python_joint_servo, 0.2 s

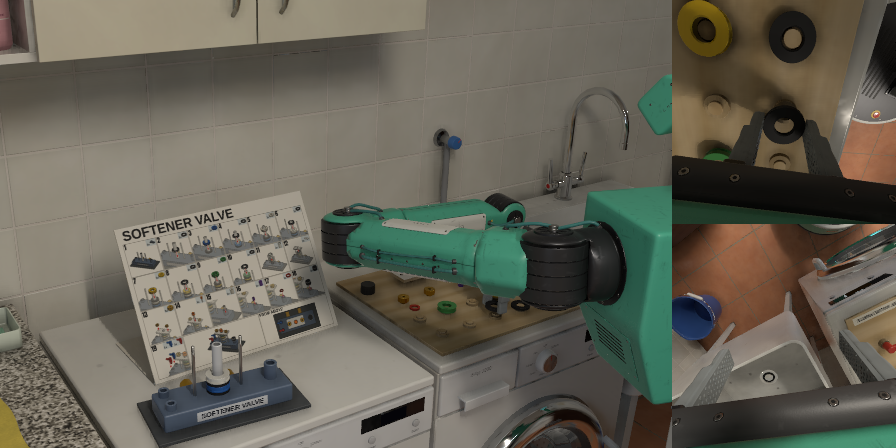R joints 82 67 -62 122 99 -109 56, 461 -334 215, 0 0 -100, 0 100 0, 110. L joints 81 42 -89 121 -99 89 2, 472 140 44, 0 0 -100, -97 -23 0, 41. Torso joints 605. Base. Camera -1030 911 869, 90 -25 -37, -26 -97 2
right.servo_j([1.430, 1.161, -1.074, 2.125, 1.720, -1.910, 0.976])
right.gripper.move(0.110)
left.servo_j([1.409, 0.726, -1.558, 2.105, -1.722, 1.547, 0.040])
left.gripper.move(0.041)
torso.move(0.605)
base.move(0.000, 0.000, 0.000)

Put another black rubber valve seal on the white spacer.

right.servo_j([1.430, 1.161, -1.074, 2.126, 1.720, -1.910, 0.977])
left.servo_j([1.455, 0.814, -1.515, 2.167, -1.652, 1.588, 0.012])
left.gripper.move(0.029)
